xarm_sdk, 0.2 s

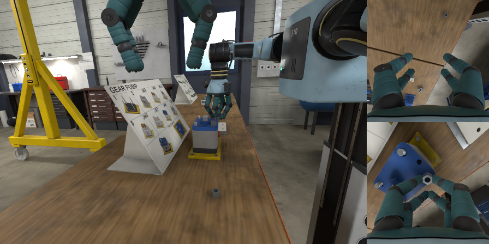R 324 -69 129, 1 0 -100, -70 -71 0, 11, tips 19 -14 130, 19 13 130, -19 7 130, -19 -4 130. L 379 376 310, 0 0 -100, -96 -27 0, 57, tips 18 37 131, 19 -36 131, -19 -37 131, -19 37 131. Base. Camera 305 603 294, 22 -94 -27, -98 -22 -5
right.set_servo_cartesian([324.4, -68.8, 129.0, -179.9, -0.4, -44.4])
right.set_gripper_position(85)
right.move_thumb(18.8, -14.2, 129.9)
right.move_index(18.6, 13.2, 130.3)
right.move_middle(-18.6, 6.6, 130.2)
right.move_ring(-18.6, -3.8, 130.2)
left.set_servo_cartesian([379.3, 376.5, 310.1, 179.9, 0.1, -74.2])
left.set_gripper_position(434)
left.move_thumb(18.3, 36.8, 130.8)
left.move_index(18.6, -36.5, 131.1)
left.move_middle(-18.6, -36.7, 131.3)
left.move_ring(-18.6, 36.5, 131.2)
base.move(0.0, 0.0, 0.0)

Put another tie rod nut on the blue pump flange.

right.set_servo_cartesian([325.0, -68.6, 129.6, -179.8, -0.4, -44.6])
right.set_gripper_position(0)
right.move_thumb(18.9, -5.2, 126.4)
right.move_index(18.6, -3.3, 122.8)
right.move_middle(-18.6, -8.9, 122.0)
right.move_ring(-18.6, 11.9, 121.8)
left.set_servo_cartesian([379.6, 376.3, 310.0, 179.9, 0.1, -74.2])
left.set_gripper_position(443)
left.move_thumb(18.3, 37.3, 130.8)
left.move_index(18.6, -36.6, 131.1)
left.move_ring(-18.6, 36.7, 131.2)
base.move(0.0, 0.1, 0.0)
